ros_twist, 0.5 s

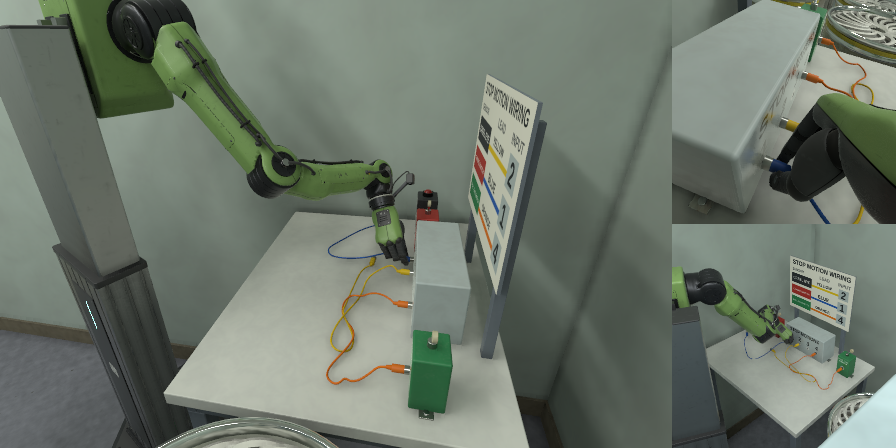R 376 -560 912, 26 -29 -92, -88 -47 -10, 1, tips 15 35 124, 16 57 125, 6 44 68, -10 41 59. Base. Camera -337 -923 1406, 69 57 -45, 63 -78 -2

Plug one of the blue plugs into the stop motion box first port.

twist: {linear: {x: 0.006, y: -0.005, z: 0.001}, angular: {x: 0.00, y: 0.00, z: 0.00}}
gripper: {position: 0.000}
thumb: {thumb_x: 0.000, thumb_y: 0.000, thumb_z: 0.000}
index: {index_x: 0.000, index_y: 0.000, index_z: 0.000}
middle: {middle_x: 0.000, middle_y: 0.003, middle_z: -0.010}
ring: {ring_x: -0.002, ring_y: 0.004, ring_z: -0.006}
cmd_vel: {linear: {x: 0.000, y: 0.000}, angular: {z: 0.000}}
